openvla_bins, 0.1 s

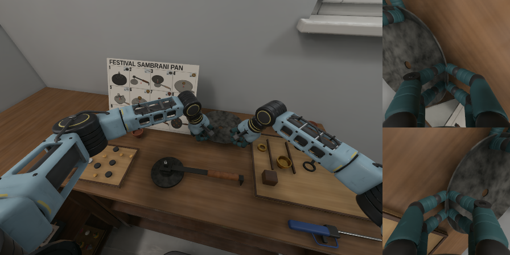R 203 54 659, -19 44 88, -51 -81 30, 0, tips 19 -3 129, 19 10 129, -19 10 130, -19 -3 129. L 56 34 678, 29 51 81, -75 65 -13, 0, tips 19 4 129, 19 -9 130, -19 -9 130, -19 4 130. Base. Head 12 45. Camera 523, 0 -71 -71

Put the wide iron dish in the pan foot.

128 126 125 128 128 128 0 128 128 128 128 128 128 128 128 128 128 128 128 128 126 125 128 128 128 1 128 128 128 128 128 128 128 128 128 128 128 128 128 128 128 128 128
